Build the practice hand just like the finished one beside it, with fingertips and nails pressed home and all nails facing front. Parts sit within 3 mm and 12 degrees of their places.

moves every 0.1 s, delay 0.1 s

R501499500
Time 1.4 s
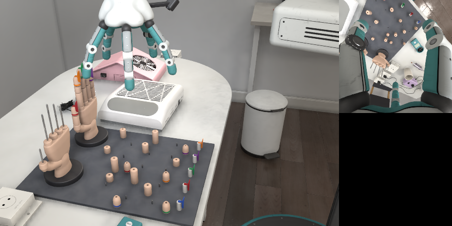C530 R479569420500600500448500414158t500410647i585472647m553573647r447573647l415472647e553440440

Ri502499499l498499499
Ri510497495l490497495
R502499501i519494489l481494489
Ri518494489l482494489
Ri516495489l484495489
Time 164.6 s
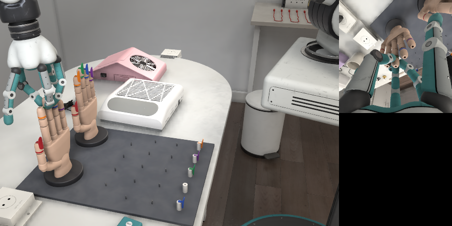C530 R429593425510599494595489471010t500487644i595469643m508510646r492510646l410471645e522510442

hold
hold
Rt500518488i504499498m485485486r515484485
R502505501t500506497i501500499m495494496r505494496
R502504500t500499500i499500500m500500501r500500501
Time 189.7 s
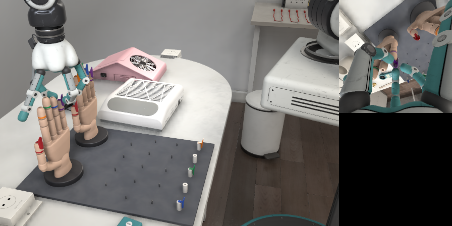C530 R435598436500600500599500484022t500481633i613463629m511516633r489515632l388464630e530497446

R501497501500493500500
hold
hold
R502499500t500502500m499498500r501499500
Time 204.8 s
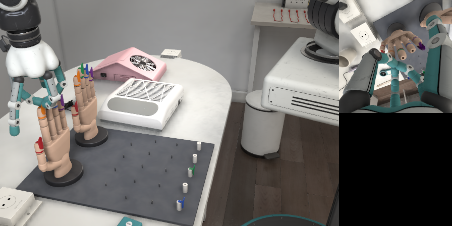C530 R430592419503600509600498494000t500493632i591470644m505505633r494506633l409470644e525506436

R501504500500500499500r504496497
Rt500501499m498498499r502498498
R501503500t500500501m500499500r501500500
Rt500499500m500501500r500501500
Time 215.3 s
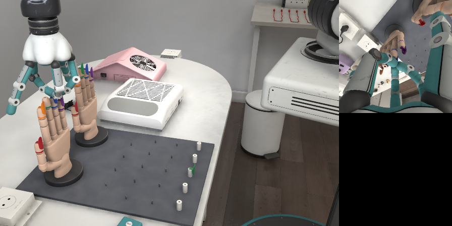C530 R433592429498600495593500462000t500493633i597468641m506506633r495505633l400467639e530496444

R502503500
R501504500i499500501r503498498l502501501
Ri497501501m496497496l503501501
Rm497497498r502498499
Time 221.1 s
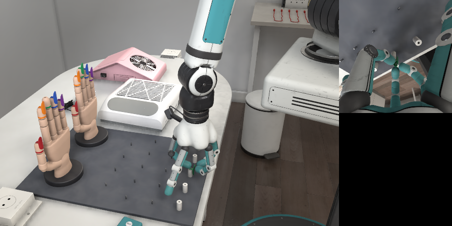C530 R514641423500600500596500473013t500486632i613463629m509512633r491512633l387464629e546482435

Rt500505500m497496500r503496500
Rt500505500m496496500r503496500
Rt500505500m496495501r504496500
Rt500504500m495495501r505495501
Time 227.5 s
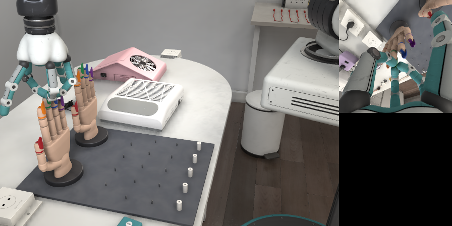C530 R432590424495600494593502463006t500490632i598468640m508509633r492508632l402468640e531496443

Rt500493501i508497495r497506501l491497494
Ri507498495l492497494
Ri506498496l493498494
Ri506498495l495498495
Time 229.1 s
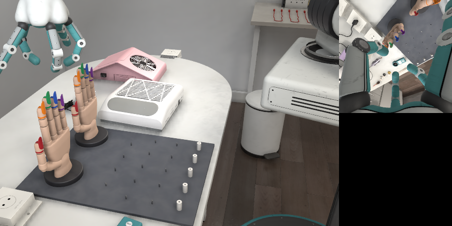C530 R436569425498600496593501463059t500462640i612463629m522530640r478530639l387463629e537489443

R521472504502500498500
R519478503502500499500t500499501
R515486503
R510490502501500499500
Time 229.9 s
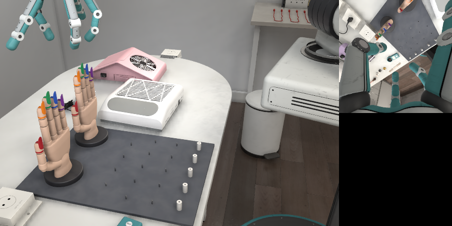C530 R446556426500600500593500462069t500457645i612463629m525534646r474535645l387463629e546480444

hold
hold
hold
hold
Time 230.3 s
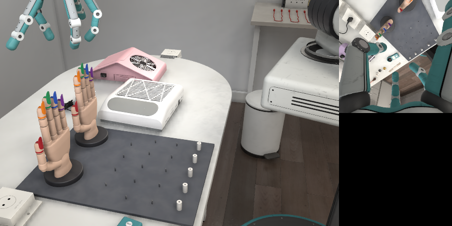C530 R446556426500600500593500462069t500457645i612463629m525534646r474535645l387463629e546480444

hold
hold
hold
hold
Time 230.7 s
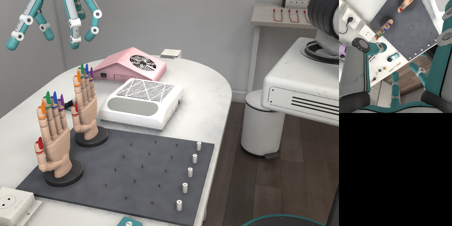C530 R446556426500600500593500462069t500457645i612463629m525534646r474535645l387463629e546480444

done
